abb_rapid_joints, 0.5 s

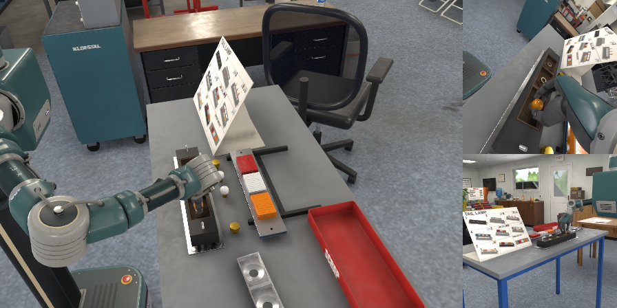R joints 73 51 -88 91 114 -61 -69, 503 -130 65, 0 0 -100, -13 99 0, 18, tips 15 30 123, 24 63 125, 6 63 125, -10 40 64, -22 40 57. Torso joints 732. Base. Camera 569 -887 828, 4 78 -62, 99 -9 -5
MoveAbsJ [73.5,51.3,-88.5,91.4,113.6,-61.2,-68.6], vmax, fine, tool0;
g_MoveTo 18.2;
Set_thumb [15.2,30.0,123.5];
Set_index [24.0,62.9,125.2];
Set_middle [6.5,63.5,124.9];
Set_ring [-9.8,40.1,63.5];
Set_little [-21.6,39.5,57.4];
Set_torso [731.7];
Set_base [0.0,0.0,0.0];

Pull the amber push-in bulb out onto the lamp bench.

MoveAbsJ [73.9,51.6,-88.2,91.9,113.6,-61.7,-68.1], vmax, fine, tool0;
g_MoveTo 3.2;
Set_thumb [18.5,59.3,111.7];
Set_index [20.8,45.8,119.4];
Set_middle [5.2,48.3,118.2];
Set_ring [-9.8,40.1,59.3];
Set_little [-20.8,39.7,53.7];
Set_base [-0.1,0.0,0.0];
